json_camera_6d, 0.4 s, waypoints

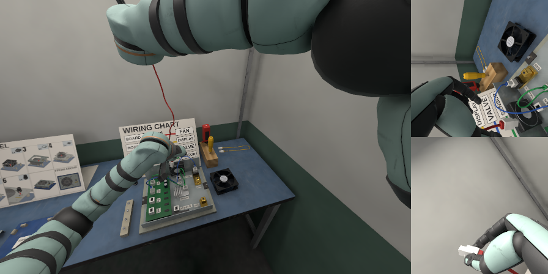R -180 -272 382, -76 -30 58, 65 -43 63, 1, tips 14 28 104, 14 46 106, 6 38 53. L -127 88 561, -40 43 81, -79 29 -54, 34, tips 13 -8 105, 13 -71 105, 5 -37 62. Base. Camera 643, 0 -82 -57
{"right": {"position": [-0.180, -0.272, 0.382], "rotation": [-0.055, -0.852, -0.521, 0.649, -0.427, 0.630], "gripper": 0.001, "thumb": [0.014, 0.028, 0.104], "index": [0.014, 0.046, 0.106], "middle": [0.006, 0.038, 0.053]}, "left": {"position": [-0.127, 0.088, 0.561], "rotation": [0.467, 0.857, -0.219, -0.789, 0.291, -0.541], "gripper": 0.034, "thumb": [0.013, -0.008, 0.105], "index": [0.013, -0.071, 0.105], "middle": [0.005, -0.037, 0.062]}, "base": [0.000, 0.000, 0.000]}

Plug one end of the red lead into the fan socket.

{"right": {"position": [-0.180, -0.272, 0.382], "rotation": [-0.055, -0.852, -0.521, 0.648, -0.427, 0.630], "gripper": 0.000, "thumb": [0.018, 0.054, 0.092], "index": [0.019, 0.020, 0.091], "middle": [0.006, 0.038, 0.053]}, "left": {"position": [-0.122, 0.091, 0.582], "rotation": [0.635, 0.771, -0.042, -0.517, 0.385, -0.765], "gripper": 0.034, "thumb": [0.013, -0.008, 0.105], "index": [0.013, -0.071, 0.106], "middle": [0.005, -0.037, 0.062]}, "base": [0.000, 0.000, 0.000]}
